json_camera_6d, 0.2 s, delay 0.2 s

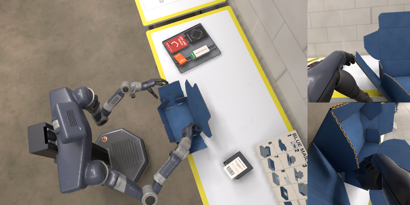R 251 192 1495, 71 6 70, -31 -86 40, 0, tips 20 60 116, 22 72 124, 3 67 122, -13 81 122, -28 83 109. L 53 -75 1580, 81 44 38, -58 68 45, 96, tips 15 12 123, 21 -103 125, 4 -106 125, -12 -107 122, -31 -100 105. Base. Camera 2353, -10 -33 -94
{"right": {"position": [0.251, 0.192, 1.495], "rotation": [-0.625, 0.505, 0.595, -0.313, -0.861, 0.401], "gripper": 0.000, "thumb": [0.020, 0.060, 0.116], "index": [0.022, 0.072, 0.124], "middle": [0.003, 0.067, 0.122], "ring": [-0.013, 0.081, 0.122], "little": [-0.028, 0.083, 0.109]}, "left": {"position": [0.053, -0.075, 1.580], "rotation": [0.056, 0.584, -0.810, -0.578, 0.680, 0.451], "gripper": 0.096, "thumb": [0.015, 0.012, 0.123], "index": [0.021, -0.103, 0.125], "middle": [0.004, -0.106, 0.125], "ring": [-0.012, -0.107, 0.122], "little": [-0.031, -0.100, 0.105]}, "base": [0.000, 0.000, 0.000]}

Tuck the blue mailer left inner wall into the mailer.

{"right": {"position": [0.253, 0.192, 1.497], "rotation": [-0.627, 0.507, 0.591, -0.314, -0.859, 0.404], "gripper": 0.000, "thumb": [0.023, 0.081, 0.099], "index": [0.021, 0.056, 0.121], "middle": [0.004, 0.060, 0.120], "ring": [-0.013, 0.081, 0.122], "little": [-0.028, 0.083, 0.109]}, "left": {"position": [0.031, -0.039, 1.569], "rotation": [0.077, 0.587, -0.806, -0.570, 0.689, 0.447], "gripper": 0.096, "thumb": [0.015, 0.012, 0.124], "index": [0.020, -0.103, 0.126], "middle": [0.004, -0.107, 0.125], "ring": [-0.012, -0.107, 0.122], "little": [-0.033, -0.103, 0.103]}, "base": [0.000, 0.000, 0.000]}
